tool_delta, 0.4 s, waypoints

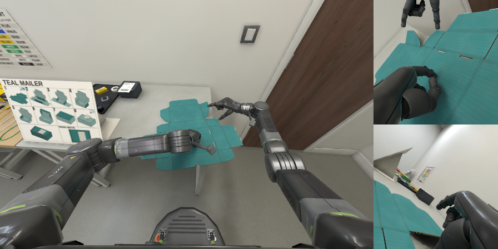R 159 479 526, -69 69 23, -65 -72 22, 68, tips 15 -12 123, 17 100 125, 6 43 74, -10 40 66, -22 39 60. L 31 525 323, 2 100 2, -34 3 -94, 0, tips 33 -78 95, 29 -109 122, 6 -40 64, -10 -38 59, -22 -37 55. Base. Camera 1384, 0 75 67, 100 0 0

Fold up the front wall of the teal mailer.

R522510474513512487503t500500500i499506499m500500501r500500500l500500500 L500501505497499500500t500500500i500501500m500500500r500500500l500500500 B500500500
